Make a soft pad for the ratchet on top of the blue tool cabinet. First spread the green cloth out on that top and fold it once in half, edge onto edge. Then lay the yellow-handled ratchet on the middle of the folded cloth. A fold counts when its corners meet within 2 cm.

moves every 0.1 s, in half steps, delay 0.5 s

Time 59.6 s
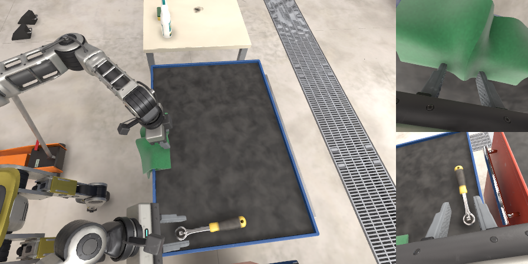C563 R500632255571569511516500401040e426577189 L483660326520598502487500599050e417613372

L503504501500500500490
L503504501500500500490
L501504502500500500490
L501504502500500500493
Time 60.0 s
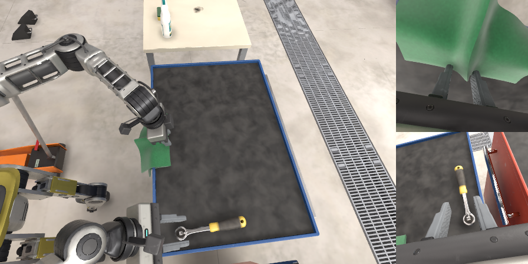C563 R500632255571569511516500401040e426577189 L483661326521598502487500599030e417613372

L503504501500500500494
L502504499500498500495
L503500501500498500495
L504482500500500500495
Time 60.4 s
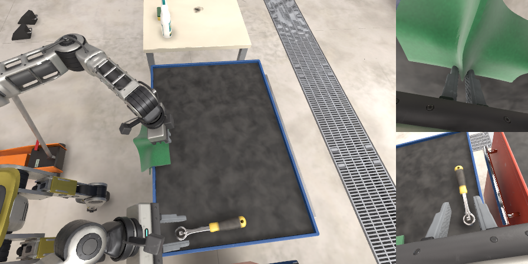C563 R500632255571569511516500401040e426577189 L484661327520598503487500599012e418613372

L507458501
L508444502
L510444501
L504466500
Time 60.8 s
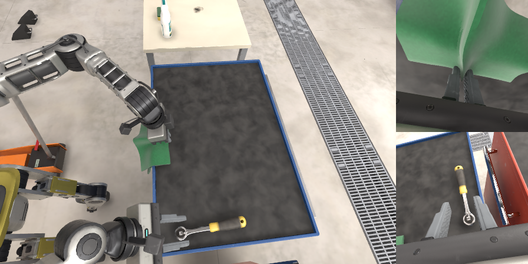C563 R500632255571569511516500401040e426577189 L484661326520598503487500599009e418613371

hold
L500498500500498500500
hold
hold
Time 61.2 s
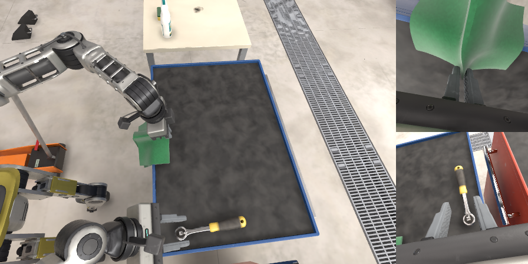C563 R500632255571570511516500401040e426577189 L485651327520598503487500599009e418609370

L530486504501498497500
L559478509501498493500e519480464
L567500506
L561528508500500496500
